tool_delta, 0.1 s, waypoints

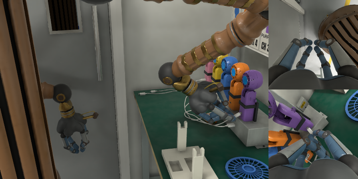R 338 496 921, 80 61 -3, -61 80 1, 0, tips 0 35 116, 11 0 180, -1 -5 143, -10 0 180. L -275 716 1074, 13 99 9, 82 -6 -57, 16, tips 0 18 179, 18 0 178, 0 -18 179, -17 0 178. Base. Camera 1386, -1 38 93, 100 4 0

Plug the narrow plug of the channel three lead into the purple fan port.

R500499499500500500501t500499504i500497499m500496497r507497495 L500500500500500500499t500500500i500500500m500500500r500500500 B500500500
